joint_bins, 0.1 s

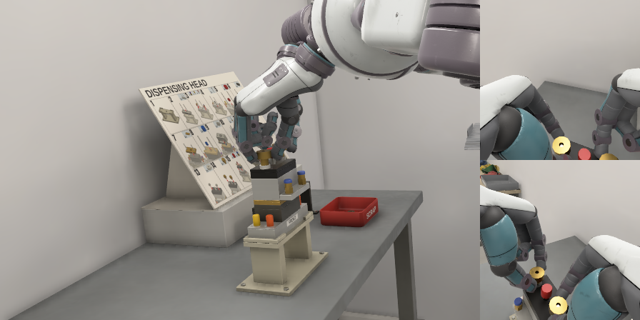R joints 128 11 -75 72 100 -64 18, 802 247 229, -31 25 -92, 64 77 -1, 9, tips 21 37 153, 23 79 154, 9 54 90. L joints -21 118 69 116 65 -79 113, 781 317 231, 31 -26 -91, -64 -77 0, 9, tips 21 -37 153, 23 -80 155, 9 -54 92. Torso joints 280. Camera 199 1113 404, 61 -77 -18, -79 -60 -11

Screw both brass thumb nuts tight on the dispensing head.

133 132 120 141 109 134 168 0 128 128 128 128 128 128 128 128 126 127 123 128 124 138 147 97 0 128 127 128 128 129 128 128 128 128 128
